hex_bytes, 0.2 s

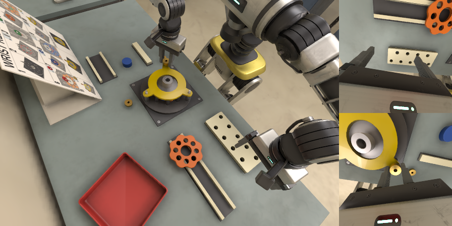R 27 479 470, 0 100 0, -86 0 52, 29. L 270 450 81, 0 100 0, -45 0 89, 110. Base. Camera 566, 7 89 45, 100 -8 0

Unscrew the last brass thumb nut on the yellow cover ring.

8008008008028042AFFFF800800800800800800000800800800
